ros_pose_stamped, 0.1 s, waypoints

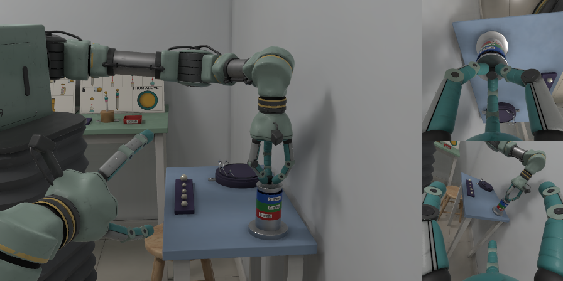R 450 -193 1042, -1 100 -7, 100 1 -1, 142, tips 0 -82 147, 71 41 147, -71 41 147. L 608 189 932, 0 1 -100, -68 -73 0, 13, tips 0 13 146, 13 -7 146, -13 -7 146. Base. Camera 757 -748 1279, -28 92 -27, 96 29 0
right_pose: {position: {x: 0.4499, y: -0.1931, z: 1.0416}, orientation: {x: -0.517, y: -0.517, z: -0.479, w: 0.486}}
right_gripper: {position: 0.1421}
right_thumb: {thumb_x: 0.0000, thumb_y: -0.0818, thumb_z: 0.1467}
right_index: {index_x: 0.0707, index_y: 0.0407, index_z: 0.1467}
right_middle: {middle_x: -0.0707, middle_y: 0.0407, middle_z: 0.1467}
left_pose: {position: {x: 0.6082, y: 0.1891, z: 0.9321}, orientation: {x: -0.930, y: 0.367, z: 0.002, w: 0.002}}
left_gripper: {position: 0.0126}
left_thumb: {thumb_x: 0.0000, thumb_y: 0.0130, thumb_z: 0.1464}
left_index: {index_x: 0.0129, index_y: -0.0073, index_z: 0.1461}
left_middle: {middle_x: -0.0131, middle_y: -0.0075, middle_z: 0.1463}
base: {forward: 0.0000, left: 0.0000, turn_left: 0.000}

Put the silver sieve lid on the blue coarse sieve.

right_pose: {position: {x: 0.4500, y: -0.1927, z: 1.0417}, orientation: {x: -0.517, y: -0.518, z: -0.479, w: 0.485}}
left_pose: {position: {x: 0.6096, y: 0.1905, z: 0.9198}, orientation: {x: -0.928, y: 0.373, z: 0.002, w: 0.000}}
left_gripper: {position: 0.0000}
left_thumb: {thumb_x: 0.0000, thumb_y: 0.0049, thumb_z: 0.1426}
left_index: {index_x: 0.0037, index_y: -0.0026, index_z: 0.1416}
left_middle: {middle_x: -0.0037, middle_y: -0.0021, middle_z: 0.1410}
base: {forward: 0.0007, left: -0.0003, turn_left: 0.001}
